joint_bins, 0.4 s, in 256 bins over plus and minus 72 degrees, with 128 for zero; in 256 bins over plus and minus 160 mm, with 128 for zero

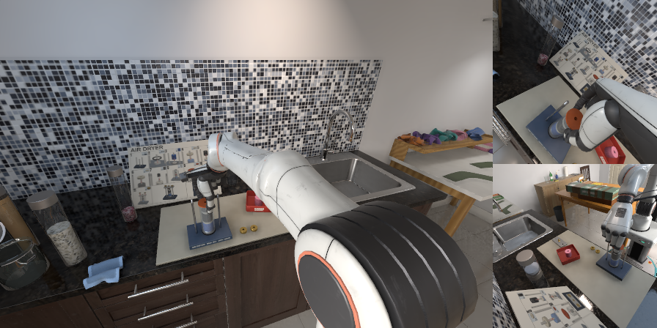R joints -10 2 100 -3 48 -29, 634 146 151, 0 0 -100, 93 35 0, 26, tips 21 34 176, 22 99 178, 9 64 89, -15 61 79, -31 59 72. Torso joints 430. Camera 30 136 618, 86 -20 -46, -23 -97 0

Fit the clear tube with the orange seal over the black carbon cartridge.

128 128 128 128 127 128 21 128 128 128 128 128 128 128 128 128 128 128 128 128 128 128 128
